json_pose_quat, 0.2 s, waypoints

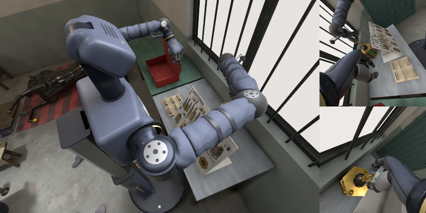R 593 -91 1057, 0 0 -100, 5 -100 0, 40, tips 15 20 124, 24 73 125, 6 78 125, -10 40 64, -22 40 56. L 471 297 1127, 0 -7 -100, -1 100 -7, 7, tips 16 -31 125, 15 -62 126, 6 -44 75, -10 -40 66, -22 -39 60. Base. Camera 52 -373 1733, 21 57 -79, 85 -51 -14
{"right": {"position": [0.593, -0.091, 1.057], "rotation": [0.001, -1.000, -0.027, 0.000], "gripper": 0.040, "thumb": [0.015, 0.020, 0.124], "index": [0.024, 0.073, 0.125], "middle": [0.006, 0.078, 0.125], "ring": [-0.010, 0.040, 0.064], "little": [-0.022, 0.040, 0.056]}, "left": {"position": [0.471, 0.297, 1.127], "rotation": [0.001, -0.003, 0.999, -0.034], "gripper": 0.007, "thumb": [0.016, -0.031, 0.125], "index": [0.015, -0.062, 0.126], "middle": [0.006, -0.044, 0.075], "ring": [-0.010, -0.040, 0.066], "little": [-0.022, -0.039, 0.060]}, "base": [0.000, 0.000, 0.000]}

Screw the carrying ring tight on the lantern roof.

{"right": {"position": [0.594, -0.092, 1.057], "rotation": [0.001, -0.973, -0.230, 0.001], "gripper": 0.038, "index": [0.024, 0.072, 0.126], "middle": [0.006, 0.074, 0.126], "ring": [-0.010, 0.040, 0.066], "little": [-0.022, 0.040, 0.057]}, "left": {"position": [0.471, 0.296, 1.128], "thumb": [0.016, -0.030, 0.125], "middle": [0.007, -0.044, 0.074], "little": [-0.021, -0.039, 0.059]}}
